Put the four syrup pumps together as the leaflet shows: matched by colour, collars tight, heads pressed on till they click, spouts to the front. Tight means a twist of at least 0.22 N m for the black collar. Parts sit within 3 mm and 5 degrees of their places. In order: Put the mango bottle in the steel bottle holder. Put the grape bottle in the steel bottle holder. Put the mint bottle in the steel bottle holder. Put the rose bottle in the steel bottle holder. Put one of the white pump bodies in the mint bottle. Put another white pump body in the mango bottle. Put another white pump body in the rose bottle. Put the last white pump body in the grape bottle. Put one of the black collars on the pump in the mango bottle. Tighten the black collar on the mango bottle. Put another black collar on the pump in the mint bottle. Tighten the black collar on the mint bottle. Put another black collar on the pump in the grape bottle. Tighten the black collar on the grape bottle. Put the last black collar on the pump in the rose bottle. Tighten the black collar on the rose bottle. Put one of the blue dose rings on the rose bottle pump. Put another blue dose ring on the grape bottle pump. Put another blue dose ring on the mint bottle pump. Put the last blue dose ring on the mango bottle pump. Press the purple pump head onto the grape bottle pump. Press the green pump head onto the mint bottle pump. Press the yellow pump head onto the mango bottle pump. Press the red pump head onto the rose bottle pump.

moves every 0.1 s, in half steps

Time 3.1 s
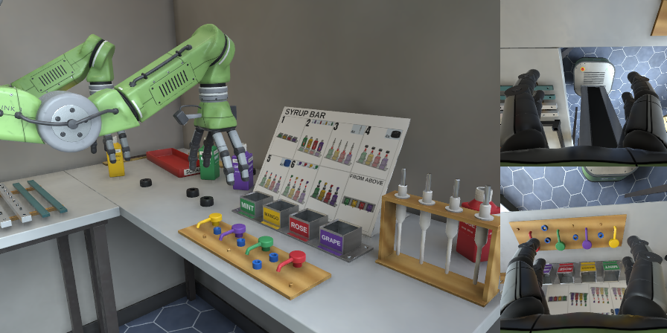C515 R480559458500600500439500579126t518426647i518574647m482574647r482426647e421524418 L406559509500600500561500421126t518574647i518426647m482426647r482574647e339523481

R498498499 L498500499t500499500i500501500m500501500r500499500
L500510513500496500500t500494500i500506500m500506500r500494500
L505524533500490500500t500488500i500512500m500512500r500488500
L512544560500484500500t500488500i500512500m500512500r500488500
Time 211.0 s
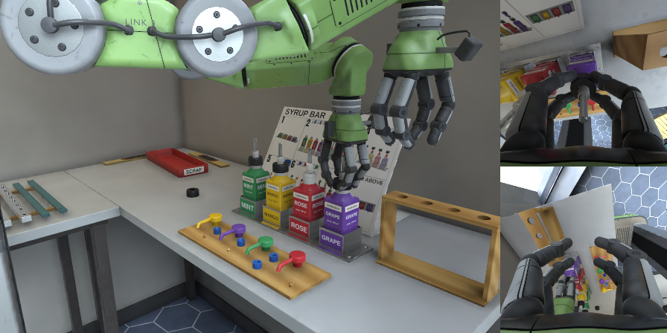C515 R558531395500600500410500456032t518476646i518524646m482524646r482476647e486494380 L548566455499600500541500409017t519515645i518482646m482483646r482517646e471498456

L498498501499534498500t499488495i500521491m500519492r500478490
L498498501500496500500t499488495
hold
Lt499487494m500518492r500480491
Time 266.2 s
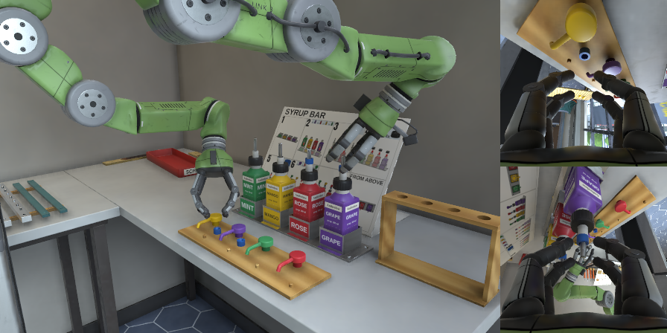C515 R546554455440578519470500405028t518478647i518522647m482523647r482478647e516491407 L477587471502583444600500504028t519522646i518478647m482478647r482522646e413521464

L498540499
L500544500
L500538500
L498522499
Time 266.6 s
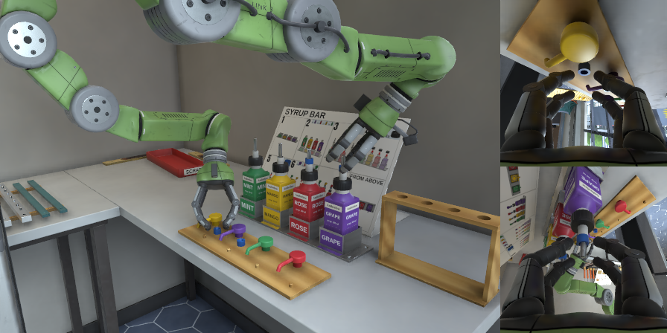C515 R546554455440578519470500405028t518478647i518522647m482523647r482478647e516491407 L478596471502583444600500504028t519522646i518478647m482478647r482522646e414525464

hold
hold
hold
Lt500497500i500503500m500503500r500498500
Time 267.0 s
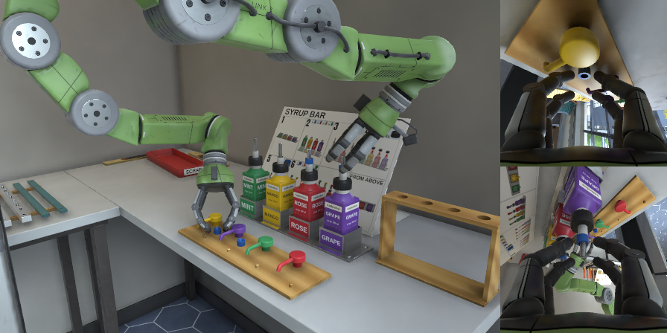C515 R546554455440578519470500405028t518478647i518522647m482523647r482478647e516491407 L477597471502583444600500504027t519522646i518479647m482478647r482522646e414526464

L498502499t500492500i500505500m500509500r500492500
Lt500490500m500507500r500489500
L498504499t500495500i500505500m500506500r500495500
Lt500496500i500506500m500505500r500495500
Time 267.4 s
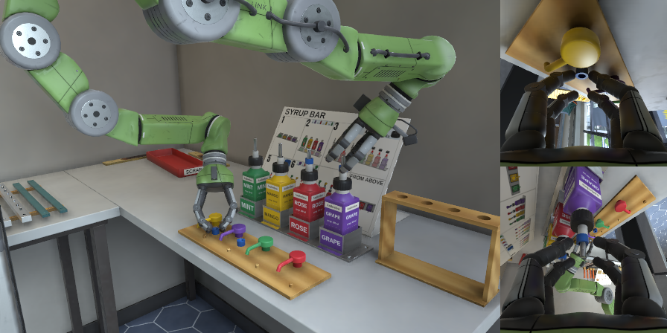C515 R546554455440578519470500405028t518478647i518522647m482523647r482478647e516491407 L477597471502583444600500504017t519513647i518480647m482485647r482514647e414526464

L500498500
L500482500i500506500
Re502496501 L503462503501496498500t500498499i500503498m500503499r500498499e493508496
L511434518500494500500e503500503
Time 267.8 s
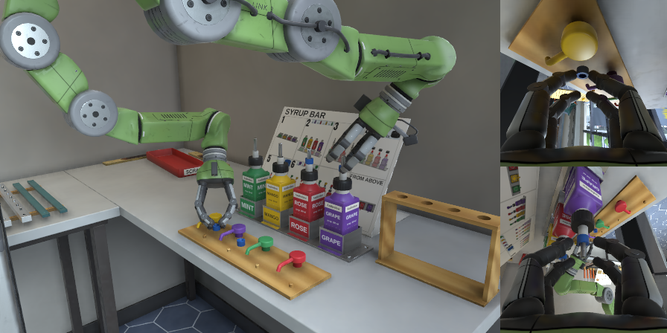C515 R546554455440578519470500405028t518478647i518522647m482523647r482478647e517490407 L478593472503583445600500505015t519514647i518482648m482489647r482512646e413527464

L522414531500492500500e520486518
L535400546500488500500i500502499e533476529
Re502508501 L539400553500484500500e540474535
L543398559500482500500e543466540
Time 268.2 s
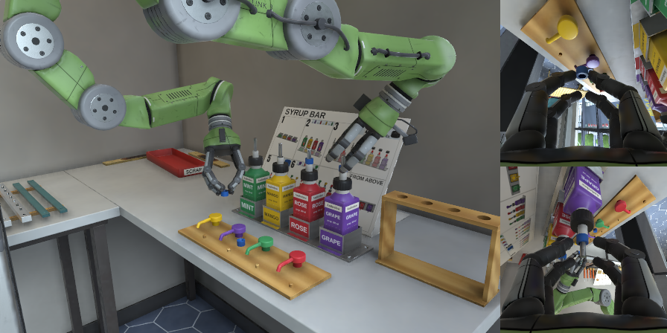C515 R546554455440578519470500405029t518478647i518522647m482523647r482478647e517490407 L483576479508583445599499513015t519513647i518482646m482490646r482511646e418523468

L541400558499480502500
L541400558499478502500
L541402560498480499500
L543412565498482499500
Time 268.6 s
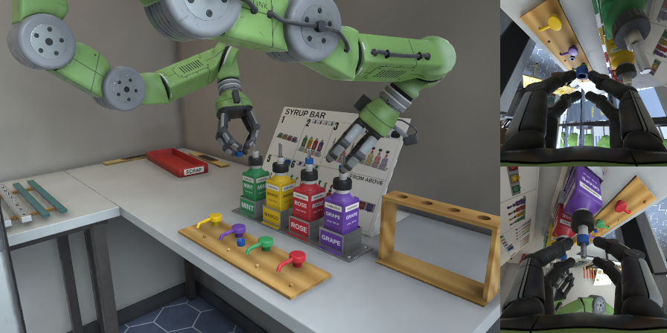C515 R546554455440578519470500405029t518478647i518522647m482523647r482478647e516491407 L495552494517583447595500530015t519513647i518482646m482490646r482511646e427514477

L543426565500486500500
L536456556500490500500
L526484541501494498500
L513504520
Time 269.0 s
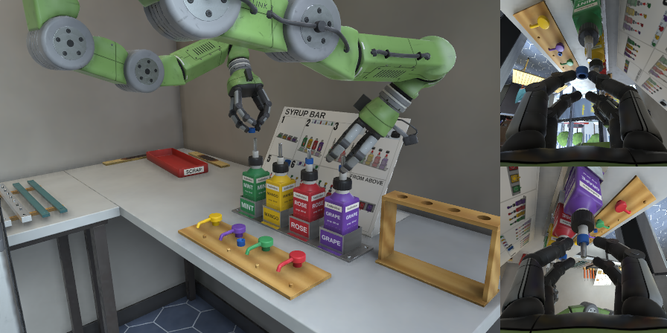C515 R546554455440578519470500405029t518478647i518522647m482523647r482478647e516491407 L503542507521583448593500537015t519513647i518482646m482490646r482511646e435506487

L502514507
L496512499
L497506497
hold
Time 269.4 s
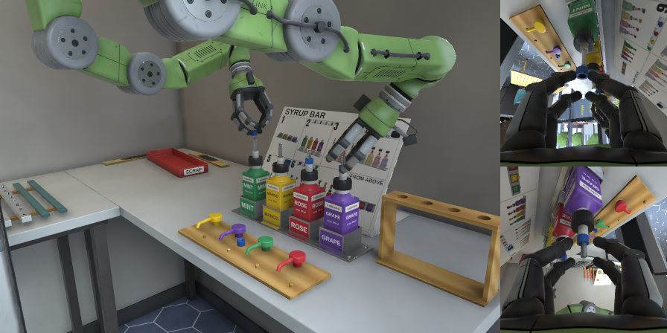C515 R546554455440578519470500405029t518478647i518522647m482523647r482478647e516491407 L504544508521583448593500538015t519513647i518482646m482490646r482511646e435508487

hold
hold
L501506498
L502516499
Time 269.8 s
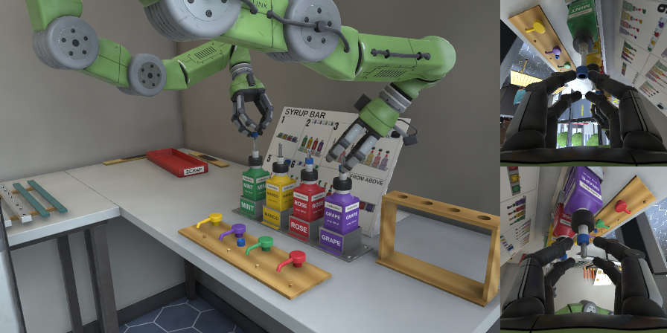C515 R546554455440578519470500405029t518478647i518522647m482523647r482478647e516491407 L504545508521583448593500537015t519513647i518482646m482490646r482511646e435509487

L501524498
L499530498
L497536497
L497536497
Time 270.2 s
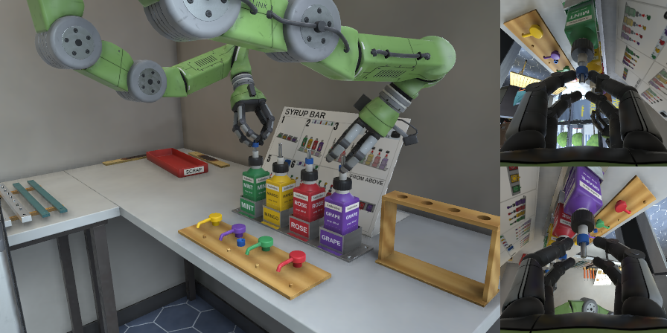C515 R546554455440578519470500405029t518478647i518522647m482523647r482478647e516491407 L504553507521583448593500537015t519513647i518482646m482490646r482511646e435512487

L498522499
L498506499
hold
hold
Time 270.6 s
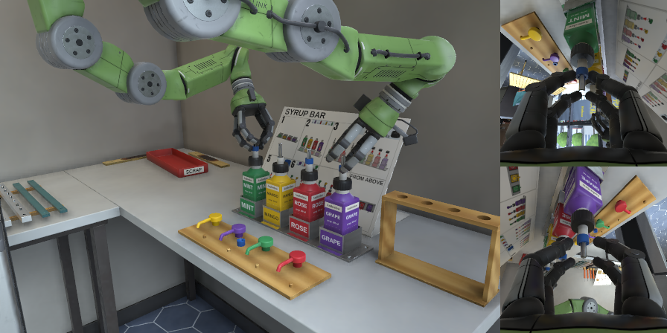C515 R546554455440578519470500405029t518478647i518522647m482523647r482478647e516491407 L504555507521583448593499538015t519513646i518482646m482490646r482511646e435513487

Li500502500
L498496499t500499500i500501500
Lt500501500i500499500m500499500
L499496498t500502500i500499500m500498500r500502500
Lt500502500i500498500m500497500r500503500
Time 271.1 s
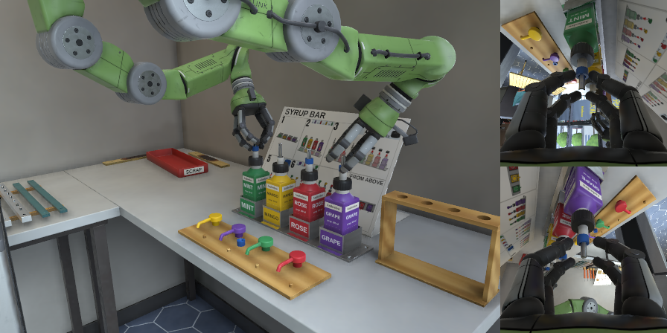C515 R546554455440578519470500405029t518478647i518522647m482523647r482478647e516491407 L504554507521583448593499538017t519514647i518481647m482489646r482511646e435513487

Lt500503500i500497500m500497500r500504500
Lt500507500i500493500m500491501r500508501
Lt500507500i500494500m500490501r500509501
Li500497500
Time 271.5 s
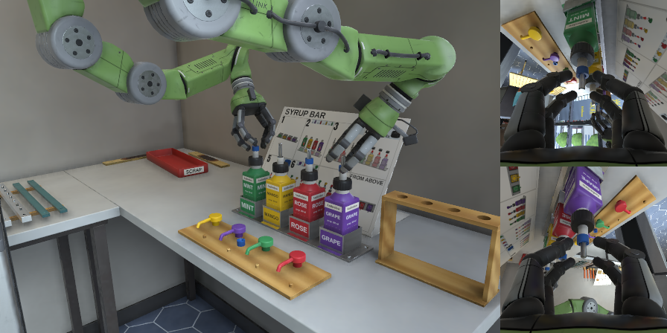C515 R546554455440578519470500405029t518478647i518522647m482523647r482478647e516491407 L504554507521583448593499538028t519520647i518476647m482482647r482518646e435513487

Li500501500
R497494497 L496494499i500503500
R497474497 L496472499i500503500
R497454497 L499450498
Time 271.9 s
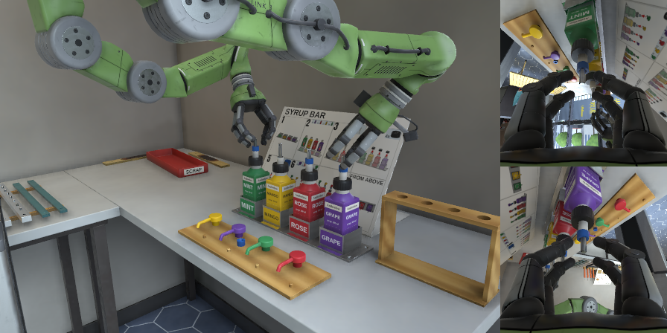C515 R546551455440578519470500405029t518478647i518522647m482523647r482478647e516490407 L504550508522583449593499538029t519522647i518477647m482478647r482522647e435512487

R499446496500502500500 L497446495502504501500
R501450488497504497500 L496456486506512500500
R518458468491506487500 L493472469516528496500
R535466444483512478500 L489488453525546493500
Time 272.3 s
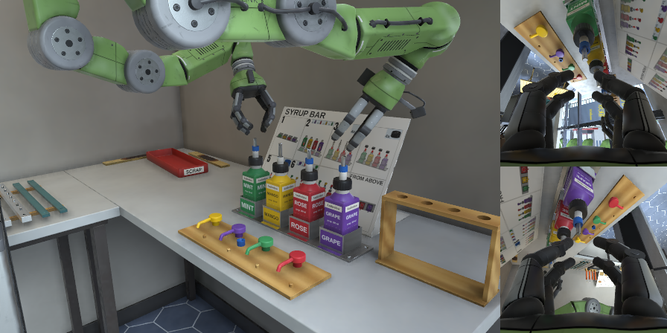C515 R549541451447583518466498406029t518478647i518522647m482523647r482478647e514485404 L503543503516587453597495523028t519522647i518478647m482478647r482522647e435506485

R547470426479518471500 L486504440531562493500
R554470414477520464500 L484514433533572495500
R558472411478522462500 L484526435530576498500
R557472413478524462500 L483534439526576503500
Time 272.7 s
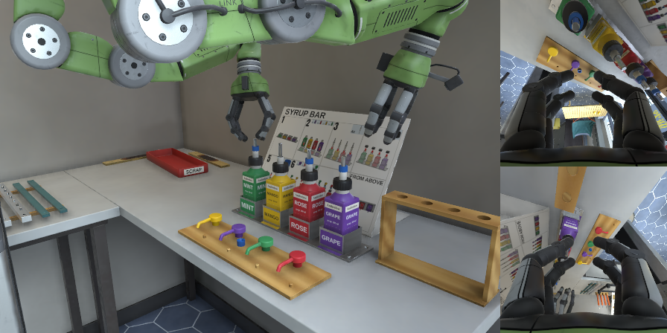C515 R560536435469594511452495413029t518478647i518522647m482523647r482478647e509484397 L500546492501595468597491475028t519522647i518478647m482478647r482522647e433503474

R556474416480524463500 L484544441521576506500
R554476424482522463500 L486550442518576509500
R543482440486518471500 L485554444515578513500
R529486458492512479500 L483556443512578516500
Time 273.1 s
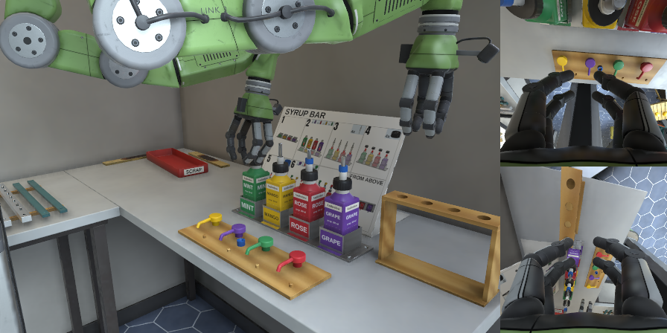C515 R573531417497600502436499423029t518478647i518522647m482523647r482478647e505487391 L496559478478597491560506421028t519522647i518478647m482478647r482522647e434502466

R513492477495506488500 L483556443506576521500
L483556443503574524500
L485558445498572527500
Re503502503 L484560447497572532500e551482469
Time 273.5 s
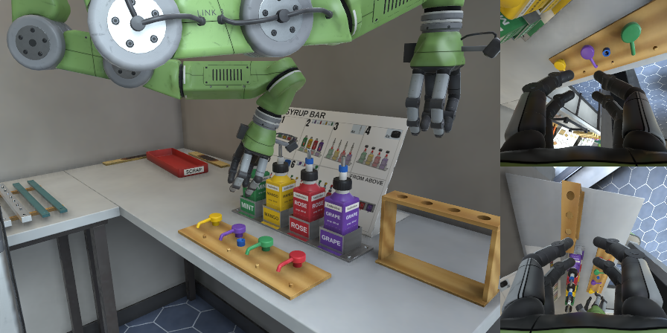C515 R574530415500600500435500424029t518478647i518522647m482523647r482478647e504489390 L493570468462592508513514402028t519522647i518478647m482478647r482522647e440501459

Re500488500 L485562452494570536500e560496466
Re500484500 L488562455490564535500e559516463
L491554468489552532500
L493540481488540526500
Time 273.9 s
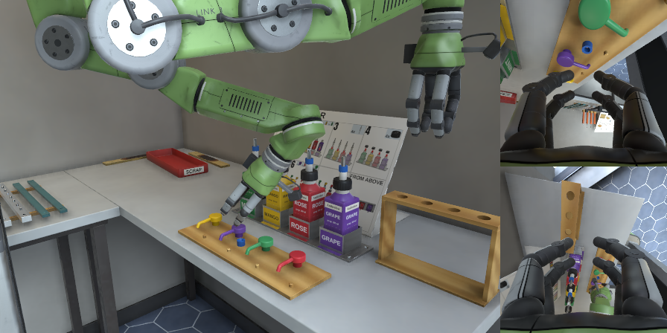C515 R575530415500600500435500424029t518478647i518522647m482523647r482478647e503487390 L490584458445579527460503409028t519522647i518478647m482478647r482522647e453502451

L496528493492522512500
L496522501
L496514501
L496506501499500498500
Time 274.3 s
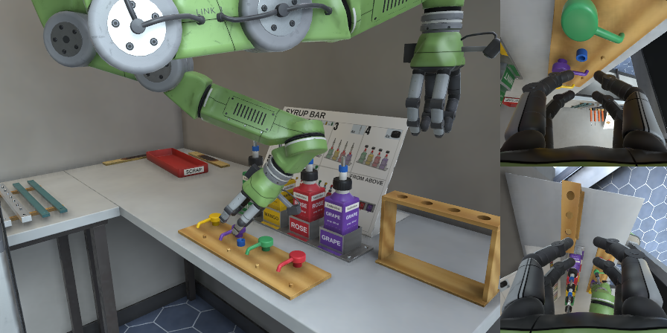C515 R574530415500600500435500424029t518478647i518522647m482523647r482478647e503487390 L489588458444577529454500411028t519522647i518478647m482478647r482522647e457503450

L498502501
hold
hold
hold
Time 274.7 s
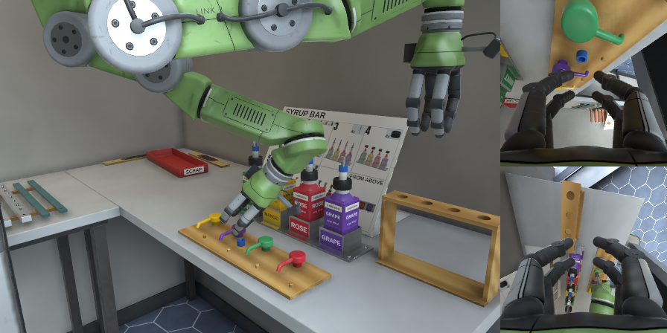C515 R575530415500600500435500424029t518478647i518522647m482523647r482478647e503487390 L490589458444578529454500411028t519522647i518478647m482478647r482522647e457503450

hold
hold
R495498503
R495498503 L495498503
hold
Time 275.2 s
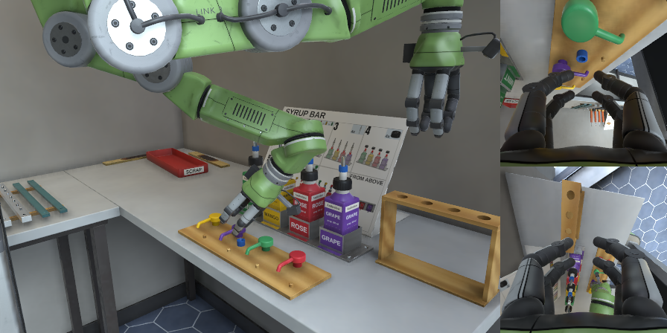C515 R574530416500600500435500424029t518478647i518522647m482523647r482478647e503487390 L490589458444578529454500411028t519522647i518478647m482478647r482522647e457503450

R496498501
hold
hold
L497508503503482503500
L496520505504468507500
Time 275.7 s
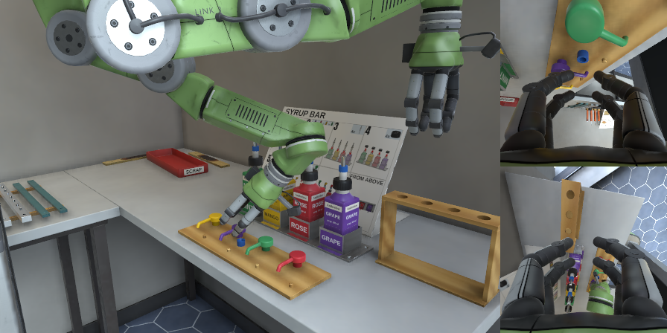C515 R574530415500600500435500424029t518478647i518522647m482523647r482478647e503487390 L489590458440576525462500408028t519522647i518478647m482478647r482522647e458504450

L498534506503474505500
L499542504499488502500
L498528501
L496508499
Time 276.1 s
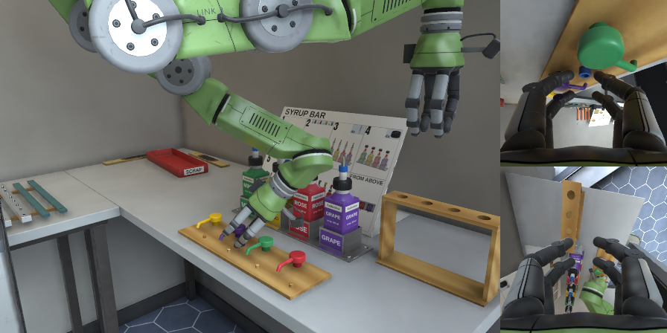C515 R575531416500600500435500424029t518478647i518522647m482523647r482478647e503487390 L490596459436574520470500405028t519522647i518478647m482478647r482522647e466505452

L494502500501500498500
L492500500
hold
hold
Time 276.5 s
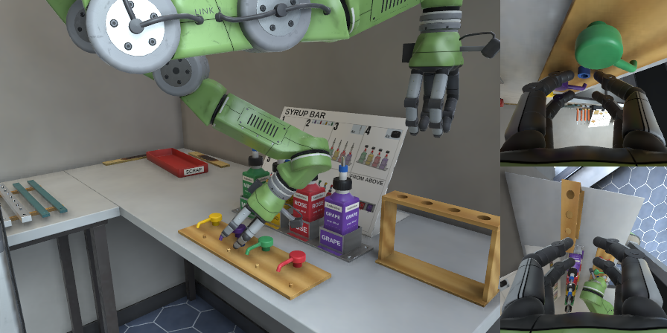C515 R574530416500600500435500424029t518478647i518522647m482523647r482478647e503487390 L489597459437575520470500405028t519522647i518478647m482478647r482522647e466505452

L498500501t500497500i500503500m500504500r500497500
Lt500491500i500509500m500506500r500491500
L496502501t500489500i500510500r500490500
Lt500495500i500506500m500506500r500495500
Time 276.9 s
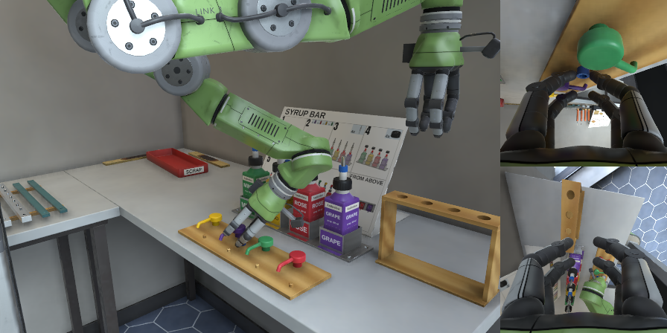C515 R574530416500600500435500424029t518478647i518522647m482523647r482478647e503487391 L490597459437575520470501405016t518514647i518482647m482483647r482514647e466505452

Lt500496500i500506500m500506500r500496500
L494500500t500498499i500504498m500503499r500498499
L494486500500498500500e485508502
L498466499503492497500t500497499i500506498m500501499r500497499
